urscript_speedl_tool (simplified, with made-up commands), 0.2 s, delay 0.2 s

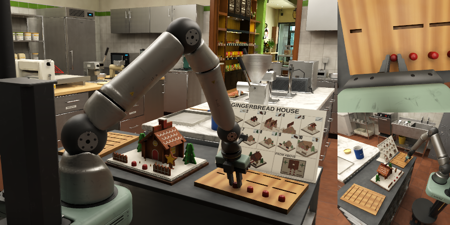R 247 487 1115, 20 94 28, 81 0 -59, 20. Base. Camera 525, 0 20 98, 100 -1 0

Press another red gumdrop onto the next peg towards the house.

speedl(in_tool([-0.022, -0.119, -0.087, 0.00, 0.00, 0.00]), a=5)
rq_move(254)
set_base([0.000, 0.000, 0.00])
